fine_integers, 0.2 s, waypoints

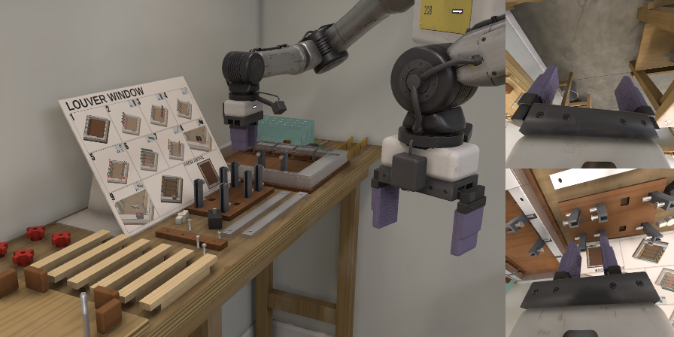R 414 -295 133, 0 0 -100, 56 83 0, 34. L 267 403 198, 0 0 -100, -58 82 0, 94. Base. Camera 527 1003 453, -10 -95 -28, -99 10 0
41402,-29542,13311,-9176,-30021,23,3358,26726,40310,19822,9507,-29933,2,9400,0,0,0

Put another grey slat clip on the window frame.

42062,-28209,13309,-11631,-29152,13,3358,26748,40302,19838,9507,-29936,10,9400,6,15,-1
